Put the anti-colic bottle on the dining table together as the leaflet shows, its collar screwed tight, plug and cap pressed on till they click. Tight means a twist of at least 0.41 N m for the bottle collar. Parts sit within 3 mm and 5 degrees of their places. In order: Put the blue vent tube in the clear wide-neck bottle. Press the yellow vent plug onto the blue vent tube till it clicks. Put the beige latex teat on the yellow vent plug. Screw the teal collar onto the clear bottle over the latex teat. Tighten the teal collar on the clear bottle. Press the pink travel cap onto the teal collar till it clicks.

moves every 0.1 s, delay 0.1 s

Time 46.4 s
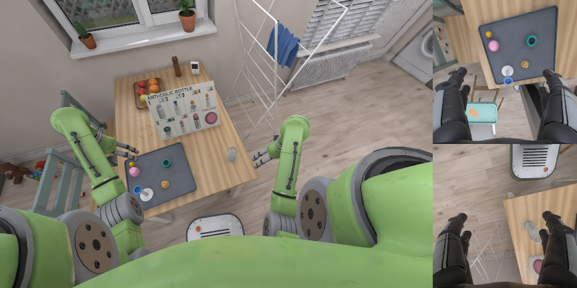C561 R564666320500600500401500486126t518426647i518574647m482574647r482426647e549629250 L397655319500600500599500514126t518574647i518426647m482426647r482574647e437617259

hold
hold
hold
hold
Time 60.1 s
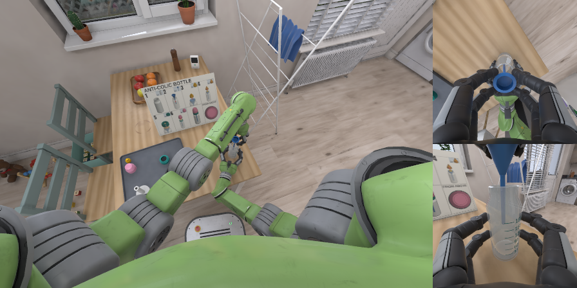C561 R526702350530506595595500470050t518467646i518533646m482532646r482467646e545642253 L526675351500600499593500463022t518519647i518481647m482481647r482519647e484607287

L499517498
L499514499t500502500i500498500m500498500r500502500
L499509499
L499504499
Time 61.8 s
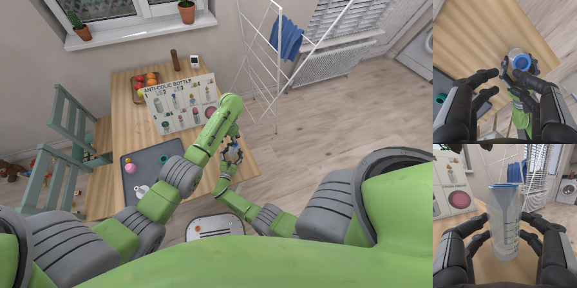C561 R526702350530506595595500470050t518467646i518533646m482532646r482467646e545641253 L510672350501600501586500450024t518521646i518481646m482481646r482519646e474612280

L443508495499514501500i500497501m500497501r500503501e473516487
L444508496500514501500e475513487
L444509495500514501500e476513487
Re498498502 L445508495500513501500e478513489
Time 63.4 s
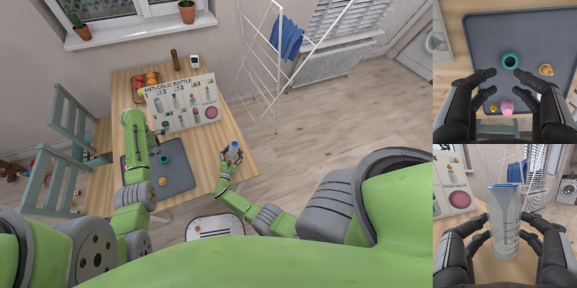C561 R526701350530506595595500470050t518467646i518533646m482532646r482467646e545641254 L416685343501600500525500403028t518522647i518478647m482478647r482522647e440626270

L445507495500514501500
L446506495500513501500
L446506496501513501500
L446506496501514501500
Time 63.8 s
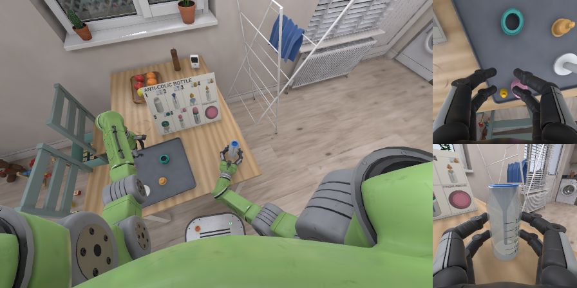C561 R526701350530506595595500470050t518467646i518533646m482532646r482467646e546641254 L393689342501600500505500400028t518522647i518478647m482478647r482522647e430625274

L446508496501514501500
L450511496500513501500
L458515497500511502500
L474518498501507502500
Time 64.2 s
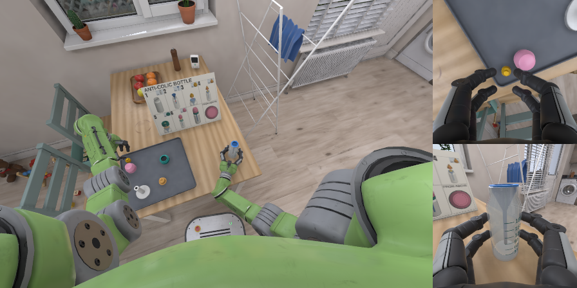C561 R526701350530506595595500470050t518467646i518533646m482532646r482467646e546641254 L372694340501600499486499401028t518522647i518478647m482478647r482522647e418620280

R501500499 L489518499
L498511499
L502502499500500501500
L502499500
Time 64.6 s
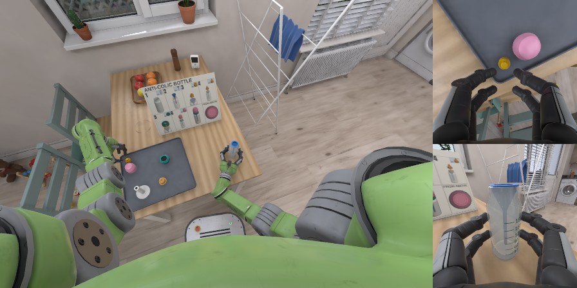C561 R526701350530506595595500470050t518467646i518533646m482532646r482467646e546641254 L369699340501600500484500401028t518522647i518478647m482478647r482522647e416620281

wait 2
L501499499
hold
L502498499
L503498499
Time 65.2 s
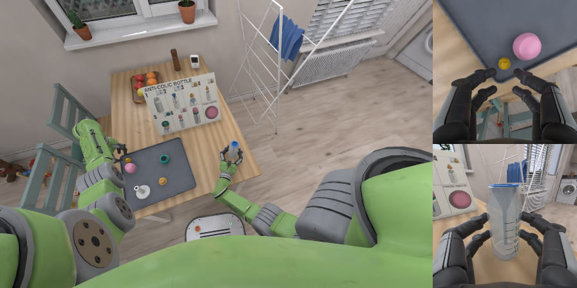C561 R526701350530506595595500470050t518467646i518533646m482532646r482467646e546641254 L369699340500600500484500401028t518522647i518478647m482478647r482522647e416620281

hold
hold
hold
L501505500
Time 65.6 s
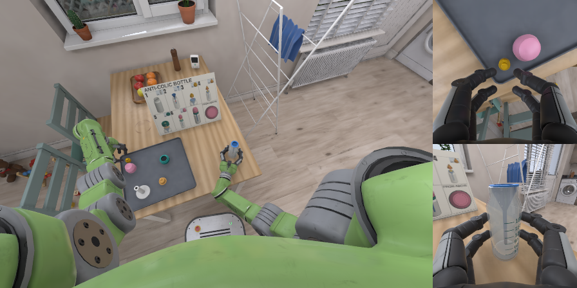C561 R526701350530506595595500470050t518467646i518533646m482532646r482467646e546641254 L370699340500600500484500401028t518522647i518478647m482478647r482522647e416620281

L501512500
L501515499
L501514499
L501511499
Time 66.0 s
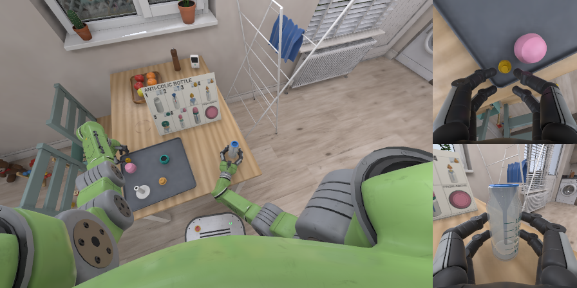C561 R526701350530506595595500470050t518467646i518533646m482532646r482467646e546641254 L370705340500600499484500401028t518522647i518478647m482478647r482522647e415620282

L501508499t500497500i500503500m500503500r500497500
L501505499t500495500i500505500m500505500r500495500
Lt500495500i500505500m500505500r500495500
Lt500495500i500505500m500505500r500494500
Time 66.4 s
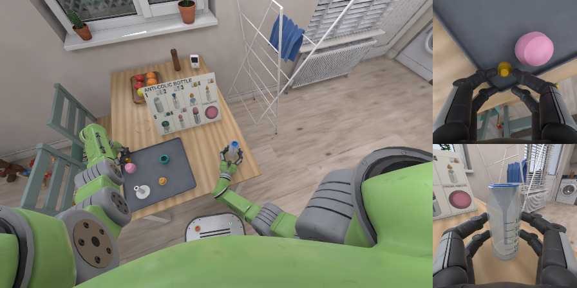C561 R526701350530506595595500470050t518467646i518533646m482532646r482467646e546641254 L370708340500600500484500401020t518517647i518482647m482482647r482518647e415619283

Lt500495500i500506500m500506500r500494500
L501499499t500495500i500505500m500505500r500494500
Lt500495500i500506500m500506500r500494500
Lt500500499i500501500m500506500r500494500
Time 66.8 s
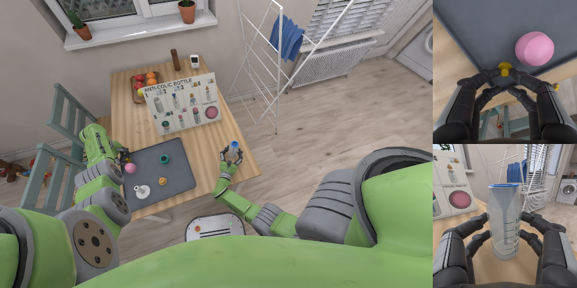C561 R526701350530506595595500470050t518467646i518532646m482532646r482467646e546641254 L369708340500600500484500401012t518513647i518485647m482487647r482512647e414619283

Lm500506500r500494500
Li500501499m500506500r500494500
Lt500497499i500506498m500504498r500496498
Lt500491498i500513495m500510495r500490495
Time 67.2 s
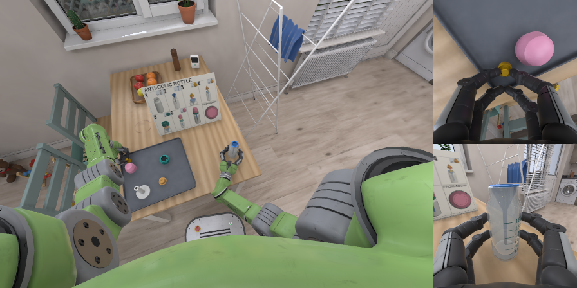C561 R526701350530506595595500470050t518467646i518533646m482532646r482467646e546641254 L369708340500600500484500401013t518514646i518486647m482493647r482507647e414619283

Lt500486495i500520491m500516490r500484490
L501498499t500486494i500522490m500518490r500482490
L501490499i500523490
L502479499
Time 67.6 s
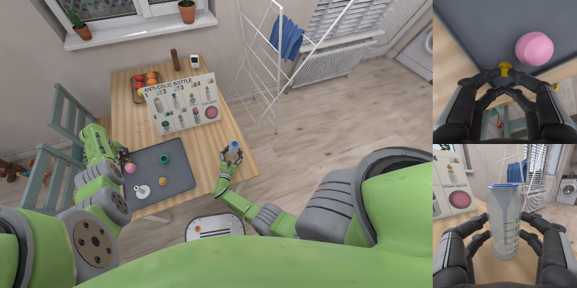C561 R526701350530506595595500470050t518467646i518533646m482532646r482467646e546641254 L370707340500600500484500401009t518512646i518486647m482494645r482505645e415619283

L506464500
L513456500t500487494
L527458501
L541467502
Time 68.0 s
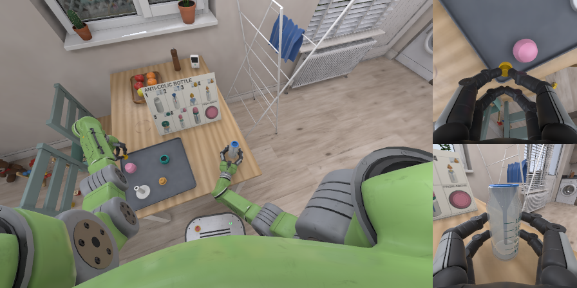C561 R526701350530506595595500470050t518467646i518533646m482532646r482467646e546641254 L375691341500600501484500401008t518512646i518488647m482494645r482505645e421621278

L551479503e526509491
L555487505e527509491
L556492504e525508492
L556493504
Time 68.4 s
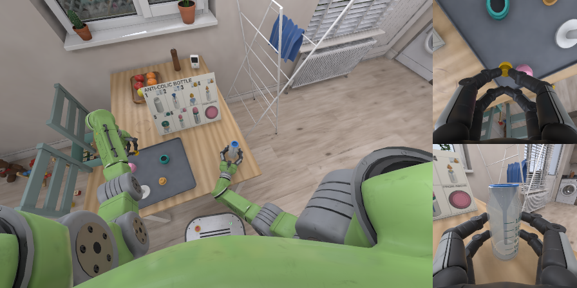C561 R526701350530506595595500470050t518467646i518533646m482532646r482467646e545641254 L396685342499600500484500401008t518512646i518488647m482494645r482505645e432626274

L557493504
L557493504500500499500
L557493504
L557493504
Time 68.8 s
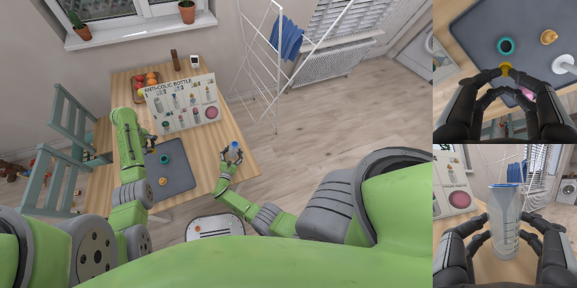C561 R526702350530506595595500470050t518467646i518533646m482532646r482467646e545641254 L419682344499600500484500401008t518512646i518488647m482494645r482505645e441627270

L557492504
L557493504
L556493503
L556493503
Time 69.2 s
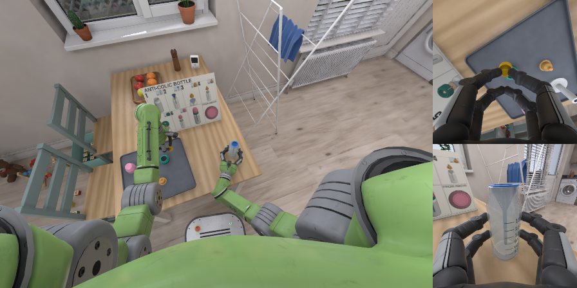C561 R526702350530506595595500470050t518467646i518533646m482532646r482467646e545641254 L443679346499600500484500401008t518512646i518488647m482494645r482505645e449625269

L556493503e516497505
L556492504e517496507
L555492504e517494509
L556492504e518493510
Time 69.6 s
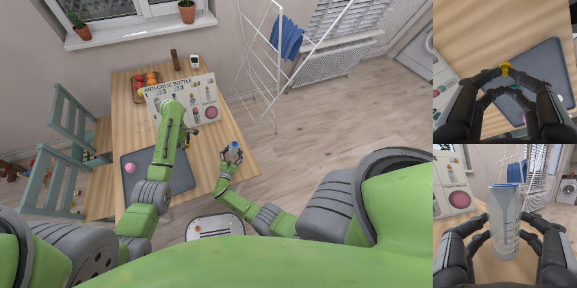C561 R526701350530506595595500470050t518467646i518532646m482532646r482467646e545641254 L466676348499600500484500401008t518512646i518488647m482494645r482505645e456623272

L555493503
L555492503
L555492503
L555492503
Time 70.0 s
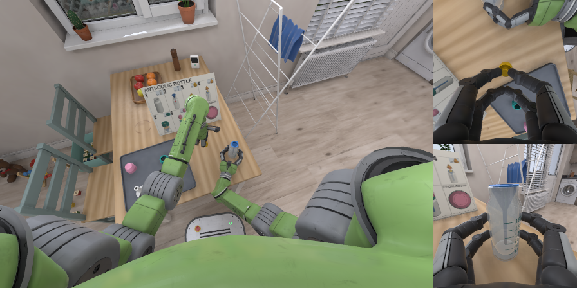C561 R526701350530506595595500470050t518467646i518532646m482532646r482467646e545641254 L489673349499600500484500401008t518512646i518488647m482494645r482505645e465619277

L555492503
L554492503
L552493503
L547494503
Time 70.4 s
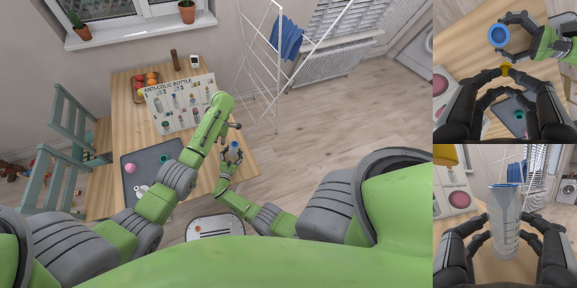C561 R526701350530506595595500470050t518467646i518532646m482532646r482467646e545641254 L512670351499600500484499401008t518512646i518488647m482494645r482505645e476612283

L533500502
L519506501
L507507499
L501502499
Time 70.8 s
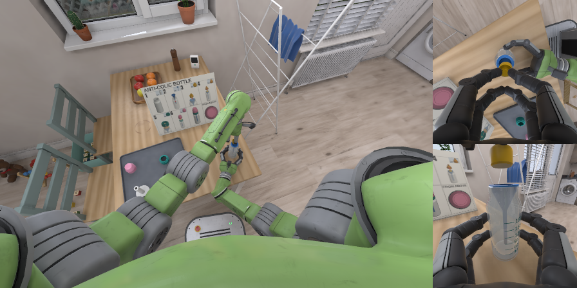C561 R526701350530506595595500470050t518467646i518532646m482532646r482467646e544641254 L522672352499600500484500401008t518512646i518488647m482494645r482505645e482610286

hold
hold
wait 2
L498500499
hold
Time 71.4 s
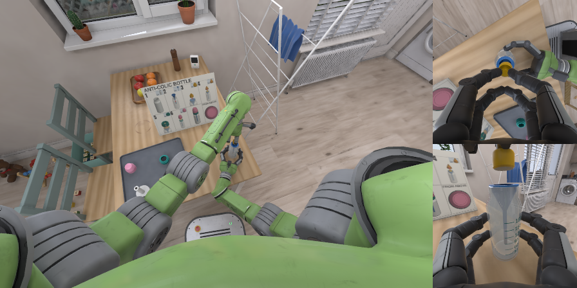C561 R526701350530506595595500470050t518467646i518532646m482532646r482467646e545641254 L522672352500600500484500401008t518512646i518488647m482494645r482505645e481610286

L498499499
hold
hold
L500505499
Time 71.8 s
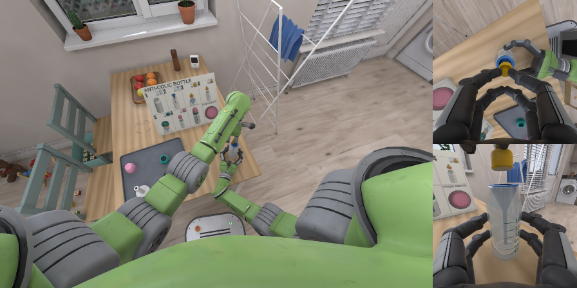C561 R526701350530506595595500470050t518467646i518532646m482532646r482467646e545641254 L522672352500600500484500401008t518512646i518488647m482494645r482505645e481610286

L500511500
L500512500
L500509499
L500509498
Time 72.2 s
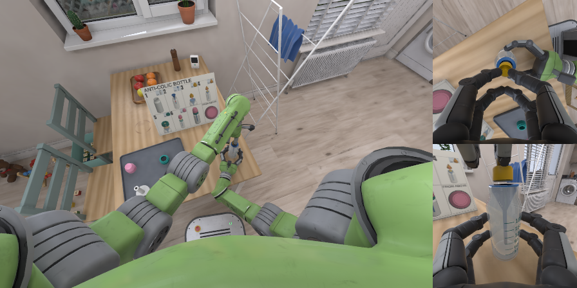C561 R526701350530506595595500470050t518467646i518532646m482532646r482467646e545641254 L522677352500600500484500401008t518512646i518488647m482494645r482505645e482611286

L499509499
L499510499
L499511499
L499510498t500486494i500520491
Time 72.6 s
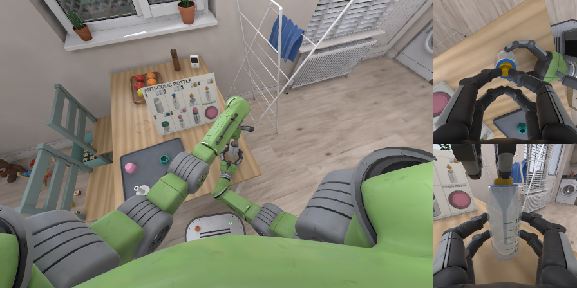C561 R526701350530506595595500470050t518467646i518532646m482532646r482467646e545641254 L522679352500600500484500401008t518513646i518488646m482494645r482505645e482612287

L498507498
L498504498
L499501498
L499500498
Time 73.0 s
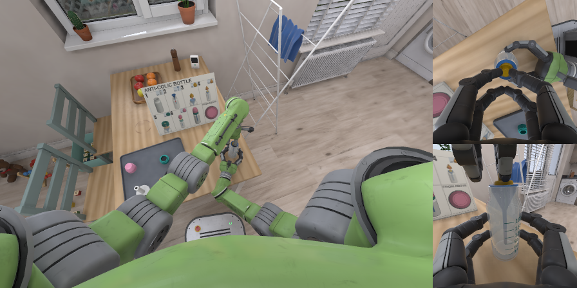C561 R526701350530506595595500470050t518467646i518532646m482532646r482467646e545641254 L522679352501600500484500401008t518513646i518489646m482494645r482505645e482612287

hold
hold
Lt500492497i500510496m500509496r500491496
L499500498t500501500i500501500m500501500r500499500
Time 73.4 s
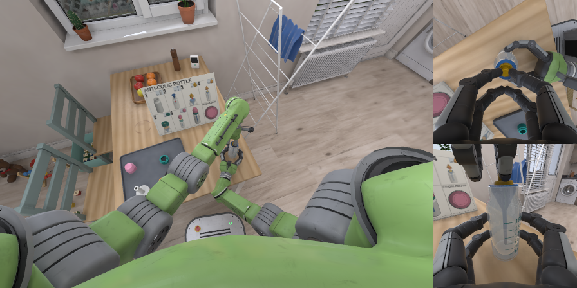C561 R526701350530506595595500470050t518467646i518532646m482532646r482467646e545641254 L522679352500600500484500401009t518513646i518488646m482494645r482505645e482612286

Li500499500m500499500r500501500
Lt500502500i500498500m500499500r500501500
L499500499t500502500i500498500m500498500r500502500
L499498499i500497500m500498499r500502499e500502500
L499490499t500508500i500490500m500488500r500512500e500500500
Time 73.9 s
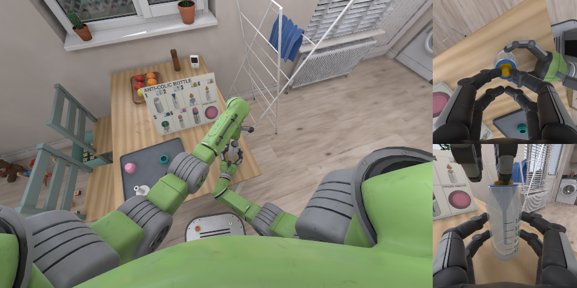C561 R526701350530506595595500470050t518467646i518532646m482532646r482467646e545641254 L522679352500600500484500401014t518516647i518487646m482492646r482508646e482612286

L497479499t500502499i500497500m500493500r500507500e498497499
L486473497t500506500i500494500m500489501r500511501
L472476494t500504500i500495500m500492501r500509501
L459488492t500503500
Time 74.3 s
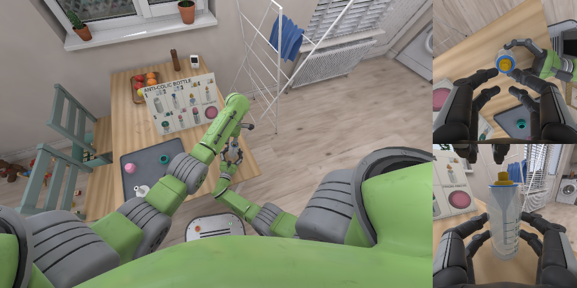C561 R526701350530506595595500470050t518467646i518532646m482532646r482467646e544641254 L518671351500600500484500401025t518521646i518480646m482482646r482517646e478612283

L450503491m500496500
L445513490
L445514490m500499500
L446514490
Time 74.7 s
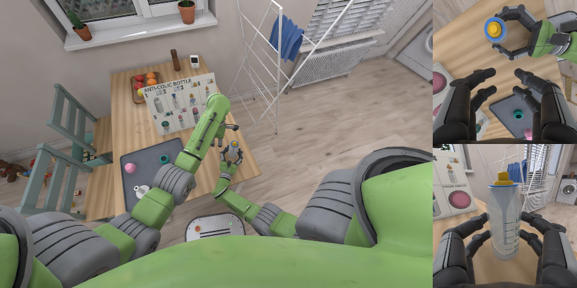C561 R526701350530506595595500470050t518467646i518532646m482532646r482467646e545641254 L498673348501600500484501401031t518523646i518476646m482477646r482523647e467619276

L446514490e477516483
Re501501499 L446513490e479516483
L447514489
L448513488
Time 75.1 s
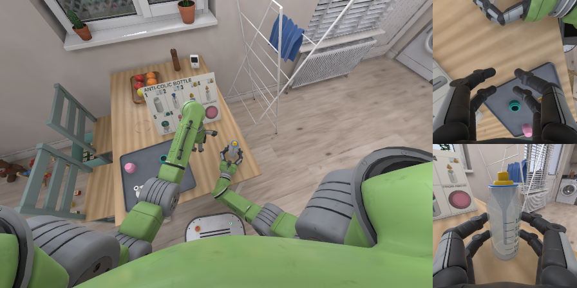C561 R526701350530506595595500470050t518467646i518532646m482532646r482467646e545640254 L475678344501600500484500401031t518523646i518476646m482477646r482523647e457624268

L448513485
L450512479
L453512473
L457511467
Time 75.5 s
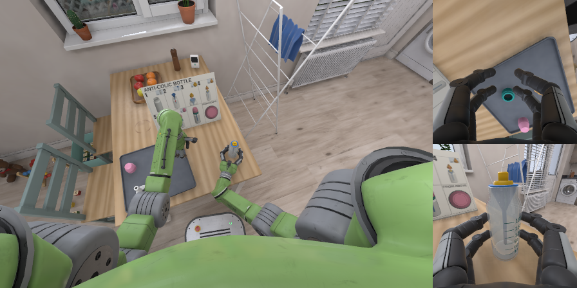C561 R526701350530506595595500470050t518467646i518532646m482532646r482467646e545640254 L454683337501600500484500401031t518523646i518476646m482477647r482523647e451628259

L460510463
L463509460
L466510458
L470514460
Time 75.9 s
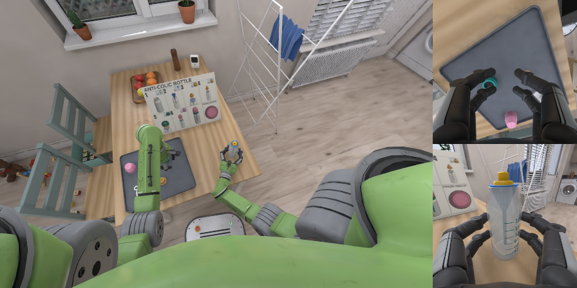C561 R526701350530506595595500470050t518467646i518532646m482532646r482467646e545640254 L437687322501600501484501401031t518523646i518476646m482477647r482523647e450631244

L475518466
L485521478
L494519490
L498512497
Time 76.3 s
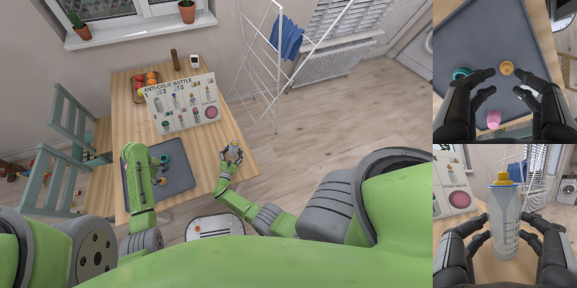C561 R526701350530506595595500470050t518467646i518532646m482532646r482467646e545641254 L428695310501600500484500401031t518523646i518476646m482477647r482523647e451634237

hold
hold
hold
hold
hold
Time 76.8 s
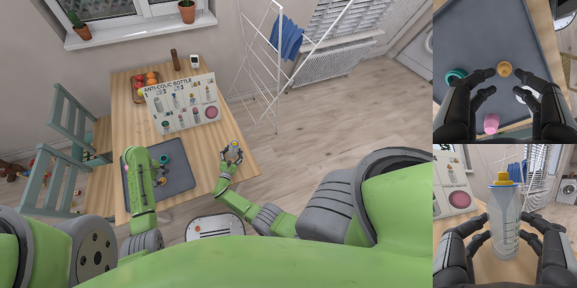C561 R526701350530506595595500470050t518467646i518532646m482532646r482467646e545640254 L428697310500600500484500401031t518523646i518476646m482477647r482523647e451634236

L502500500
hold
hold
hold
L500508499
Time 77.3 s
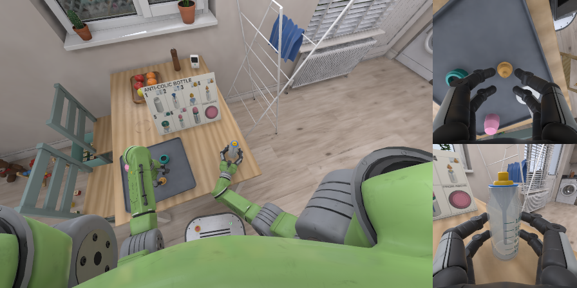C561 R526701350530506595595500470050t518467646i518532646m482532646r482467646e545640254 L428697310500600500484500401031t518523646i518476646m482477647r482523647e451634236

L500518499
L500524498
L500523499t500498500i500502500m500503500r500497500
L501519499t500492500i500508500m500508500r500491500
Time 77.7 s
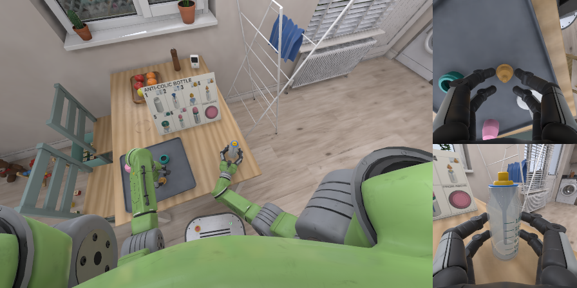C561 R526701350530506595595500470050t518467646i518532646m482532646r482467646e545640254 L428705310500600500484500401031t518523646i518476646m482477647r482523647e451636237

L501514499t500489500i500511500m500512500r500488500
L500508499t500490500i500511500m500507500r500494500
Lt500495500i500505500m500505500r500494500
Lt500499500i500501500m500501500r500498500
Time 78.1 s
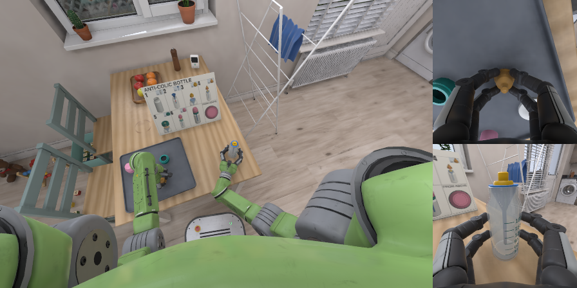C561 R526701350530506595595500470050t518467646i518532646m482532646r482467646e545641254 L428710310500600500484500401011t518513647i518486647m482486647r482514647e451637237

L501499499t500497498i500505497m500506497r500493497
Lt500493497i500510496m500511495r500489495
Lt500494497i500509496m500510496r500491496
Lm500506498
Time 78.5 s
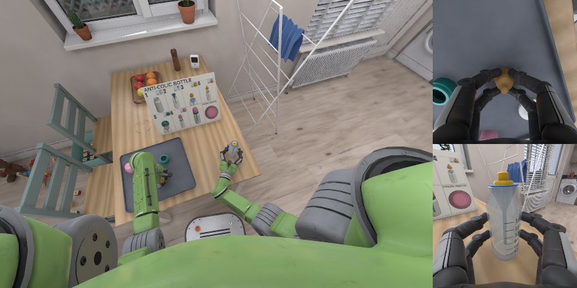C561 R526701350530506595595500470050t518467646i518532646m482532646r482467646e545640254 L428710310500600500484500401007t519511646i518488646m482490645r482511646e451637237

hold
L500498500i500507498
L500489500
L501478500
